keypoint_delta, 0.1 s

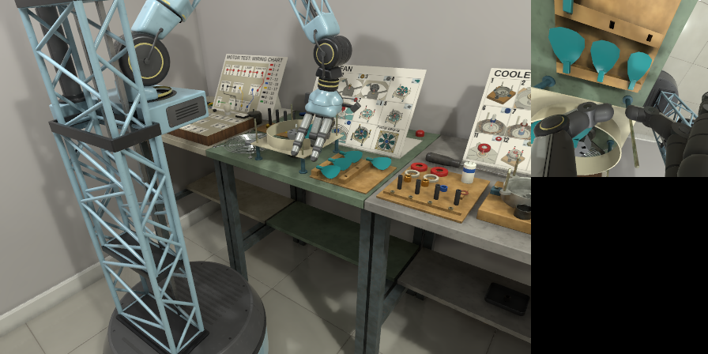R 137 426 1057, -13 99 6, -48 -1 -88, 16, tips 0 -21 158, 30 125 157, 0 19 161, -30 125 157. Camera 1322, -4 45 89, 100 8 0

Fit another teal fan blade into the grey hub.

R489534478511500503500500510t500500500i500501500m500499500r500500500
